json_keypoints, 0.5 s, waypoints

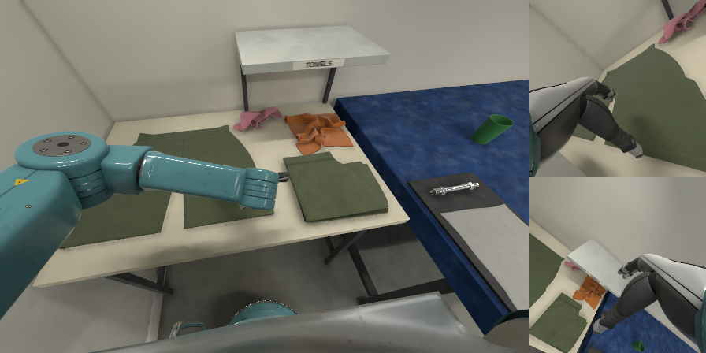R 468 -250 710, 0 0 -100, 100 0 0, 96, tips 15 -12 123, 21 106 124, 4 106 125. L 452 50 104, 15 13 -98, -77 -60 -20, 96, tips 15 12 123, 21 -106 124, 4 -106 125. Base. Head -8 52. Camera 142 -11 556, 61 -8 -79, -14 -99 0
{"right": {"points": [467.8, -250.4, 830.4, 410.2, -250.1, 710.2, 526.2, -250.0, 710.6], "thumb": [15.0, -11.9, 123.1], "index": [21.2, 105.6, 124.3], "middle": [4.0, 106.2, 125.3]}, "left": {"points": [434.0, 34.8, 221.5, 407.6, 15.3, 92.4, 497.1, 85.3, 115.6], "thumb": [15.2, 12.0, 123.1], "index": [21.2, -105.6, 124.3], "middle": [4.1, -106.2, 125.3]}, "base": [0.0, 0.0, 0.000], "head": [-0.139, 0.909]}

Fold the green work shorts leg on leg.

{"right": {"points": [467.8, -250.0, 831.0, 410.1, -250.0, 710.8, 526.1, -249.8, 711.1]}, "left": {"points": [418.3, 36.8, 206.1, 389.9, 14.4, 77.9, 479.8, 84.8, 98.1]}}
